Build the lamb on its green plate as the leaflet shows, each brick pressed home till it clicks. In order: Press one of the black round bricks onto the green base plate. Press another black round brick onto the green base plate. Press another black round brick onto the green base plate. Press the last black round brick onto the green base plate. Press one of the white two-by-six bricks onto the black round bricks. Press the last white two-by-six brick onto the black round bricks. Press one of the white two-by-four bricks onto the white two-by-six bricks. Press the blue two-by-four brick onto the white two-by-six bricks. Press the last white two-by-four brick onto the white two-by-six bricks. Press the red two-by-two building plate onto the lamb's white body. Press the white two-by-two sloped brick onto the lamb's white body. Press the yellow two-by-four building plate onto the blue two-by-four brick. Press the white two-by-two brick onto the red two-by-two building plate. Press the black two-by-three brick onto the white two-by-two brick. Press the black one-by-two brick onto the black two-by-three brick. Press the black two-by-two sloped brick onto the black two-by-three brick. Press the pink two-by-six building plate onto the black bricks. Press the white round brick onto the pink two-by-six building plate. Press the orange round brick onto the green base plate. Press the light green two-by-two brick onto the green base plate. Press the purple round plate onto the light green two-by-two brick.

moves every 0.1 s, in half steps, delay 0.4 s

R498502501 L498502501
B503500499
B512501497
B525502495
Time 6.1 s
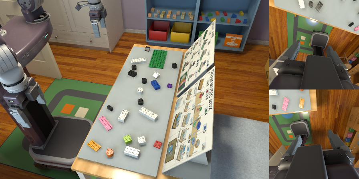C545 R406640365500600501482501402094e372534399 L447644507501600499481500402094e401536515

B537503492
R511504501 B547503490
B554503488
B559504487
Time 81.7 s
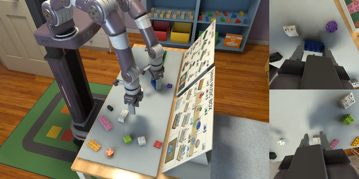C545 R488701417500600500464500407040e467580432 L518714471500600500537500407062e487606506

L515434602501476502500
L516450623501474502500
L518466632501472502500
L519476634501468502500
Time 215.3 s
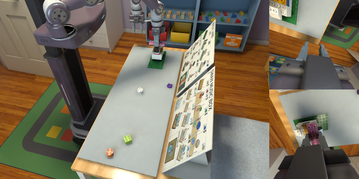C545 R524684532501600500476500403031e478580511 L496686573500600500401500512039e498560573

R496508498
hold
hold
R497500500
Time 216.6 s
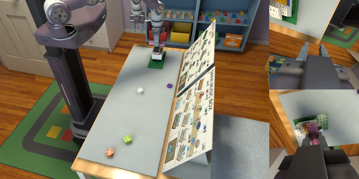C545 R523684532500600500476500403032e478580510 L496686573500600500401500511039e498560573

R496488498
R496480498
R499480498
R498488497
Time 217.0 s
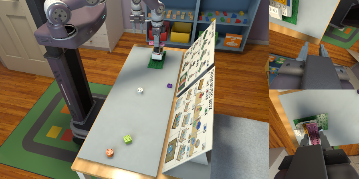C545 R524684532500600500476500403040e478580510 L496686573500600500401500511039e498560573

hold
R497500500
hold
hold
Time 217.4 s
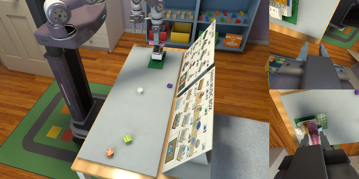C545 R523680532500600500476500403040e477577510 L496686573500600500401500511039e498560573

R498500497500500500460
hold
hold
R497502500
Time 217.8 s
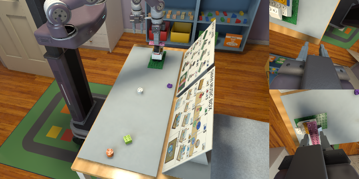C545 R523680532500600500476500403040e477576510 L496686573500600500401500511039e498560573

R497504500
R497508500
R499514498
R499516498
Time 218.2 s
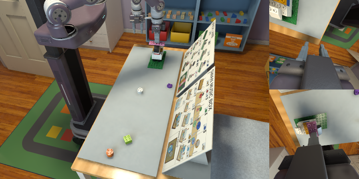C545 R523680532500600500476500403000e477576510 L496686573500600500401500511039e498560573

R499524498
R499530498
R499534498
R499536498
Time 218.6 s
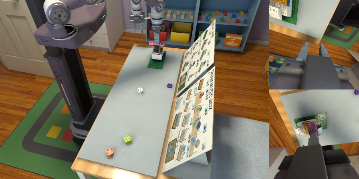C545 R523681532500600500476500403000e477577510 L496686573500600500401500511039e498560573

R499532498
R499522498
R498514497
hold
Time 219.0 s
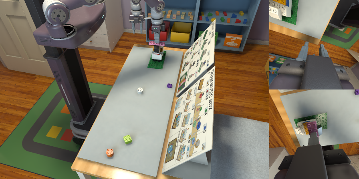C545 R523681532500600500476500403000e478578510 L496686573500600500401500512039e498560573

R497512500
hold
hold
R499520498
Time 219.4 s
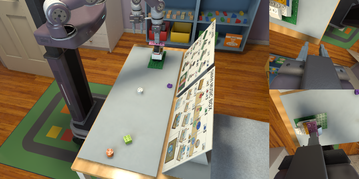C545 R523681532500600500476500403000e478578510 L496686573500600500401500511039e498560573

R499526498
R499530498
R499534498
hold
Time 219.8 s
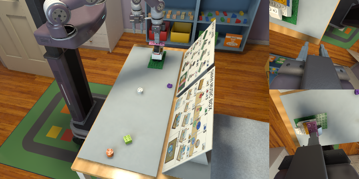C545 R523681532500600500476500403000e478577510 L496686573500600500401500511039e498560573

R499532498
R499522498
R499512498
R499508498
hold
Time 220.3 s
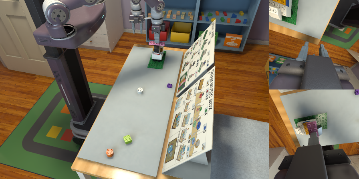C545 R523681532500600500476500403000e478578510 L496686573500600500401500511039e498560573

hold
R497498500
R496488498
R499488498
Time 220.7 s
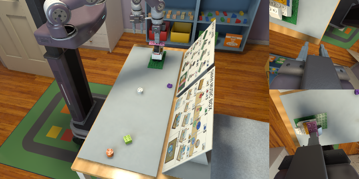C545 R523681532500600500476500403000e478577510 L496686573500600500401500511039e498560573

hold
hold
hold
R497502500500500500540
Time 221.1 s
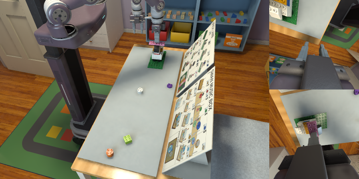C545 R523679532500600500476500403000e477576510 L497686573500600500401500511039e498560573

hold
hold
hold
hold
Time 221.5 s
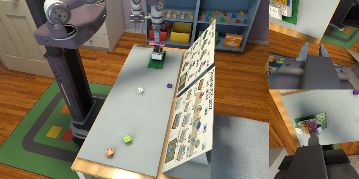C545 R523679532500600500476500403000e477575510 L496686573500600500401500511039e498560573

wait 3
R499510498
R500518500
R500520500
R499514498
R496508498
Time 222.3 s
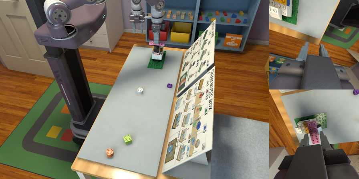C545 R523679532500600500476500403040e477576510 L496686573500600500401500511039e498560573

hold
R497502500
hold
R499502498500498500460
